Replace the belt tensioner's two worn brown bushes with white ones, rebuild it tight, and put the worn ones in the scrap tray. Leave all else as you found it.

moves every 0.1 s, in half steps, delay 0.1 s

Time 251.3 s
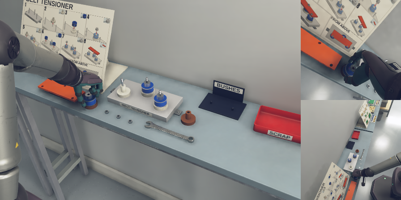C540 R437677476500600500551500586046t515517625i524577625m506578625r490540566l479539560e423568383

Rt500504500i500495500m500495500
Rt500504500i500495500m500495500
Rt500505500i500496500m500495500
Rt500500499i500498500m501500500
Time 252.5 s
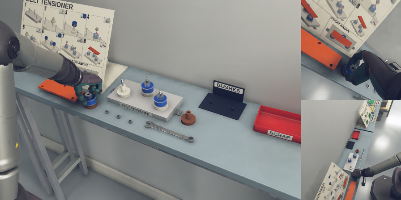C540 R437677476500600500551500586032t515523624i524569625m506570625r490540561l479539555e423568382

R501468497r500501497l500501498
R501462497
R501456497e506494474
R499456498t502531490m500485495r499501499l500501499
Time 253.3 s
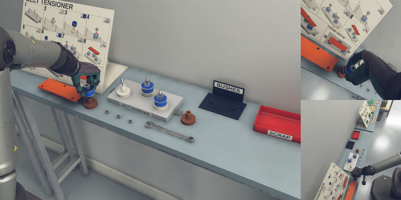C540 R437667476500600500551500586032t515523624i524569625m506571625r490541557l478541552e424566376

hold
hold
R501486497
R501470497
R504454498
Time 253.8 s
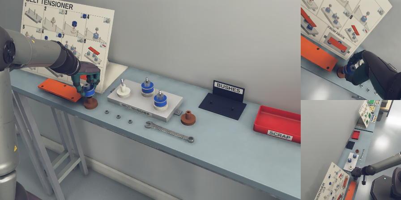C540 R437666476500600500551500586032t515523624i524569625m506571625r490542556l478542551e424566376

R511444499
R530442505
R550448509
R575462517
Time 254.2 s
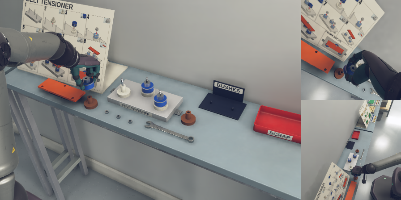C540 R439658476500600500551500586032t515523624i524569625m506571625r490542556l478542551e424565372

R590480520
R594490520
R592496519
R584498517
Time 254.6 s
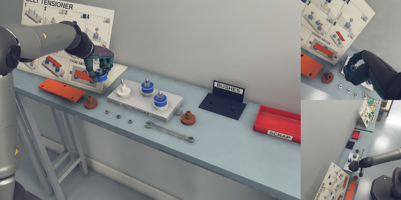C540 R453654480500600500551500586032t515523624i524569625m506571625r490542556l478542551e430567375

R573500513
R556504511
R540508508
hold
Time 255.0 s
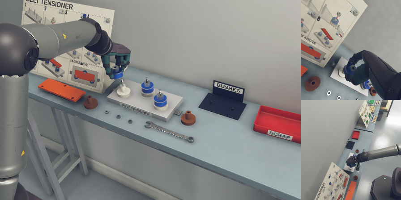C540 R464655482500600500551500586032t515523624i524569625m506571625r490542556l478542551e435569377

R512504501t504530490r500501499
R504500498
hold
hold
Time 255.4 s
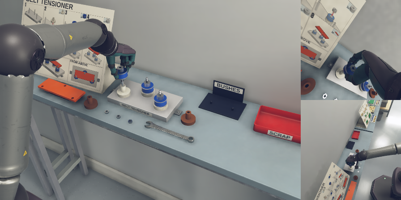C540 R466656483500600500551500586032t515523624i524569625m506571625r490543556l478542551e436570378

hold
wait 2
R498514496
R499528494
R499536494
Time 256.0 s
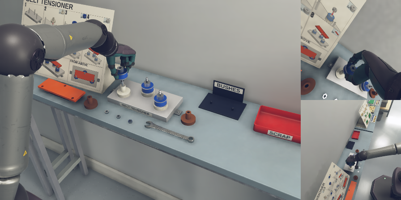C540 R466658483500600500551500586032t515523624i524569625m506570625r490543556l478542551e436570378

R500532496
R501528497
R501524497
R499520498
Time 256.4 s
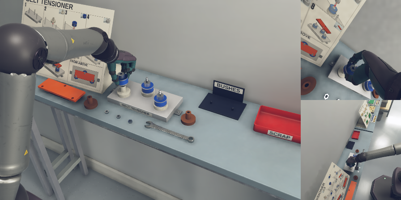C540 R466662483500600500551500586032t515523624i524569625m506570625r490543556l478542551e436570380

R499516498
R499514498
R499512498
hold
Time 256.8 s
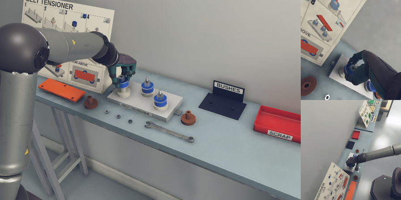C540 R466665483500600500551500586032t515523624i524569625m506570625r490543556l478542551e436571381

hold
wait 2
R501506497
R501512497
R501518497
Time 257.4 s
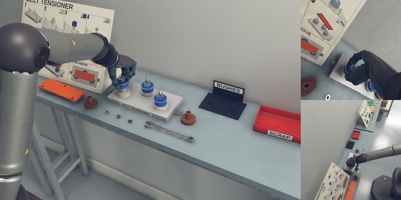C540 R466667483500600500551500586032t515523624i524569625m506570625r490543556l478542551e437571382

R499520498
R499520498
R501520497
R501514497
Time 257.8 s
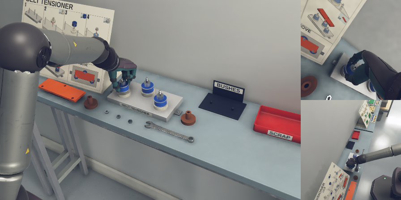C540 R466670483500600500551500586032t515523624i524569625m506570625r490543556l478542551e437572383

hold
hold
hold
Rt502523494i498488497m499488496
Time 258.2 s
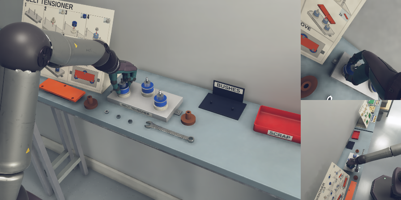C540 R466672483500600500551500586032t515523624i524569625m506570625r490543556l478542551e437572384

R501496497t501508499i499496499m500496499
Rt500499500i500501500m500501500
R501494497t500497500i500503500m501503500
R499488498t500496500i500505500m500505500
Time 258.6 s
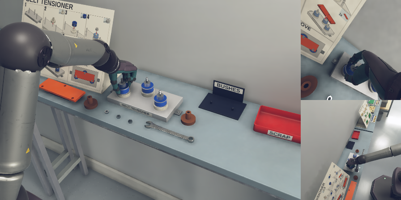C540 R466671483500600500551500586036t515520625i524571625m506572626r490543556l478542551e437572384

R499482498t500488500i500513500m500513500r500498504l500498503e507498492
R499472498t500490500i500510500m500510500r500499503l500499503
R501464497t500494500m500505500r500498507l501498506
R501458497t500499500r500499504l501499503
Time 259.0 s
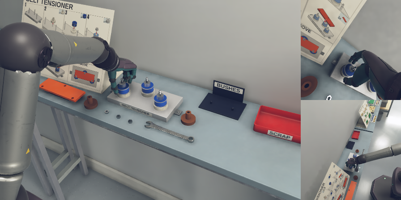C540 R466669483500600500551500586057t515511625i524582626m506583626r490541559l478541553e437572383

R501460497t500501500
R501472497r500500502l500500502
hold
Rr500500502
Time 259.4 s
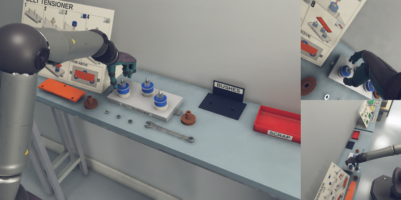C540 R466663483500600500551500586056t515511625i524582625m506582626r490540564l478540558e437571380

Rr500500502l500500502
Rr500500502
hold
R494484497t500494500i500506500m500506500
R482462496
R453450493
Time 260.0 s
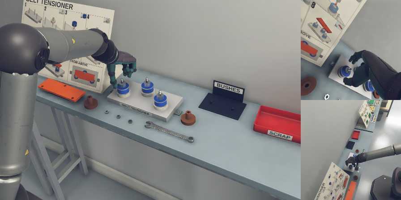C540 R465662483500600500551500586062t515508625i524586626m506586626r490540566l478540560e436570379

R413458490
R376474496
R352488511
R342494527
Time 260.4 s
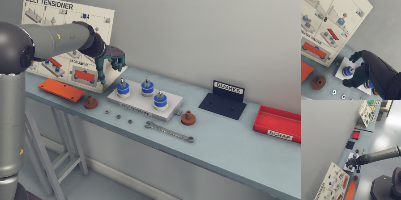C540 R451656482500600500551500586068t515505625i524588625m506588626r490540566l478540560e428567377

R340498540
R338500545e472512549
R340502549
R358520544
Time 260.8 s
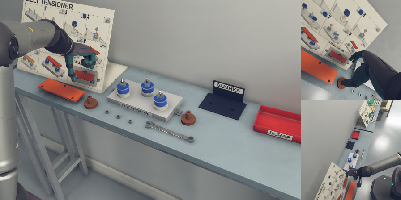C540 R426656488500600500551500586068t515505625i524588625m506588626r490540566l478540560e422568384

R389550534
R429572520
R464578508
R485562501
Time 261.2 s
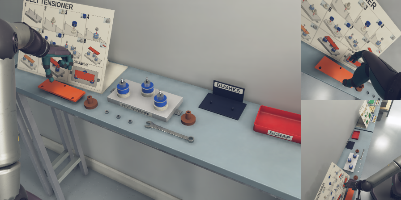C540 R409662494500600500551500586068t515505625i524588625m506588626r490540566l478540560e419571391

R496538497
hold
hold
hold
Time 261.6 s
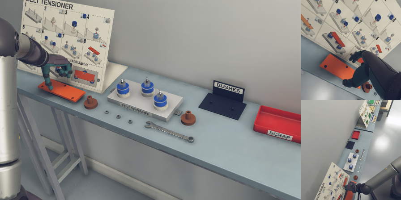C540 R407670494500600500551500586068t515505625i524588625m506588626r490540566l478540560e418573395

R501498497
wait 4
R501514497500502500500
R498528496500504500500
R498538496
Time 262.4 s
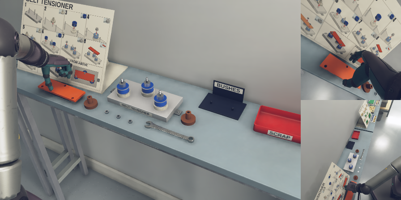C540 R407671494500600500552500586068t515505625i524588625m506588626r490540566l478540560e418574396

R498536496
R501530497
R501522497
R501514497
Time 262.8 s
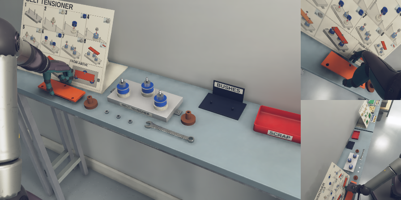C540 R407677494500600500553500585068t515505625i524588625m506588626r490540566l478540560e417575399

hold
hold
hold
Rt500504500i500495500m500495500
hold
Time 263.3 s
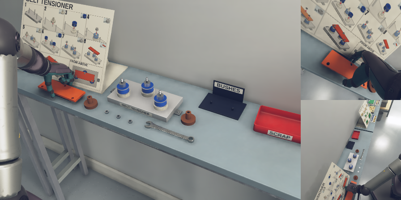C540 R407678494500600500553500585068t515505625i524588625m506588626r490540566l478540560e416575400

Rt500504500i500495500m500495500
Rt500504500i500495500m500495500
Rt500504500i500495500m500495500
Rt500504500i500499500m500499500
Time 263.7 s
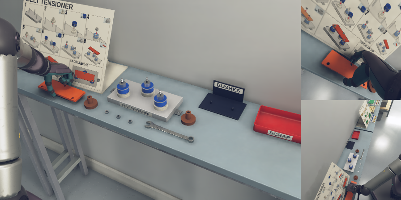C540 R407678494500600500553500585057t515510625i524582626m506582626r490540566l478540560e416575400

Rt500505500i500498500m500497499
Rt501517498i499492499m500492498r500500498l501500498
Rt502529495i499486498m500486496r500500497
Rt502531493i499484497m499485496l501500497
Rt502532493i499482497m499483496r500500497
R501494497r500500497l500500498
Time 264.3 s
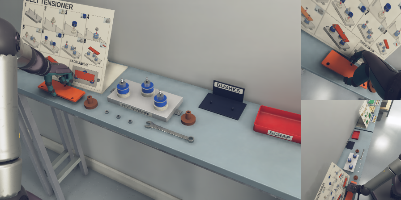C540 R407679494500600500553500585052t515513624i524580625m506580625r490540563l479540557e416575400

R501490497m500483496r500500497l500500498
R501484497t502532492r500500497l500500498
R501478497
R501470497r500501497l500501498
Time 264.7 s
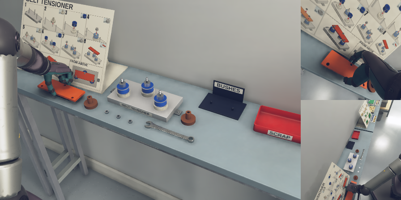C540 R407677494500600500553500585052t515512624i524579625m507580625r490540560l479540554e416575399

R501466497
R501460497
R501458497t503533493r499501499l500501498
R501466497
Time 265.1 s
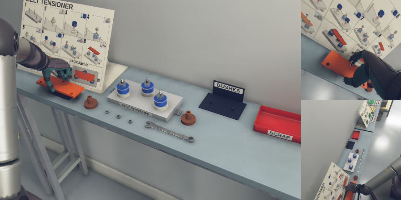C540 R407672494500600500553500585052t515512624i524579625m507580625r490541557l478541552e417573396

hold
Rr500501499
hold
hold
R499476498
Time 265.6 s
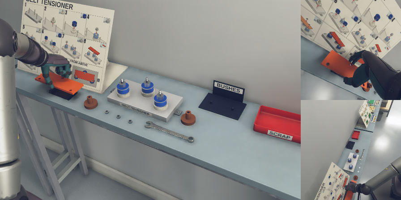C540 R407669494500600500553500585052t515512624i524579625m507580625r490542556l478542551e417573395

R503454496
R519428492
R539416484
R570430474e526478447
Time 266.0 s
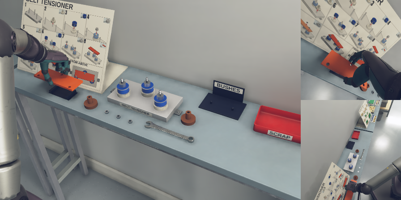C540 R408664494500600500553500585052t515512624i524579625m507580625r490542556l478542551e417572393

R595454465
R614480459
R621490456
R625496454
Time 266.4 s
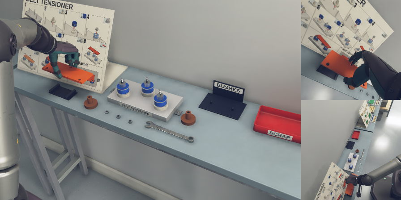C540 R421656490500600500553500585052t515512624i524579625m507579625r490542556l478542551e422568384

R625496454
R626498455
R625498454
R625498454
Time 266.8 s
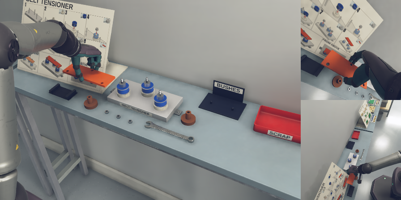C540 R443656482500600500552500585052t515512624i524579625m507579625r490542556l478542551e426566376

R626496455
R626496460500498500500
R628496468e555512484
R627498487
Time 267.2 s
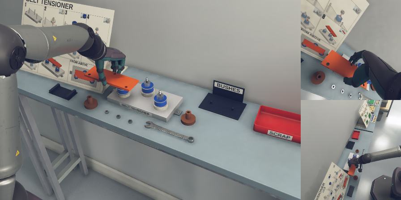C540 R463655476500600500552500585052t515512624i524579625m507579625r490542556l478542551e432567373

R621500506
R597508516t504533492r500501500
R570516517
R539516509502498499500
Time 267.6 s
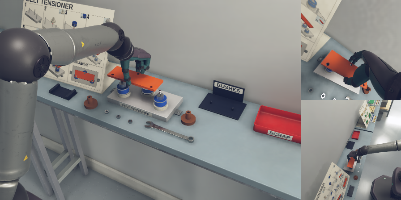C540 R480656476500600500552501586052t515512624i524579625m507579625r490543556l478542551e441570374

hold
hold
hold
hold
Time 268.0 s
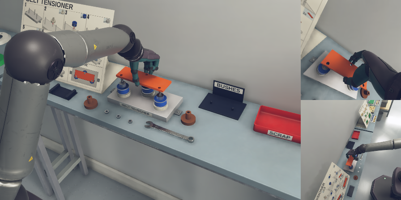C540 R485658478500600500551500586052t517512624i524579625m507579625r490543556l478542551e444572376

R500500500499500498500
R500502500499498498500
R500504500
R501508497
R500510496
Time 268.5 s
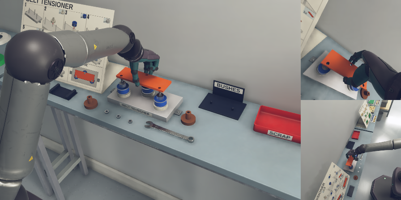C540 R485659478501600500550500586052t517512624i524579625m507579625r490543556l478542551e445572376

R500512496
R499512498t501533492
R499510498
R499506498
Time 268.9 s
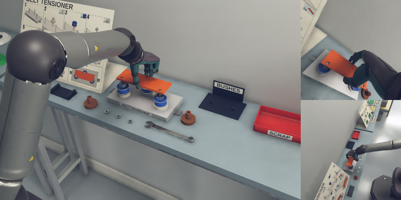C540 R485661478501600500550500587052t517512624i524579625m507579625r490543556l478542551e445573377

hold
hold
R499498498
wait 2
R499498498
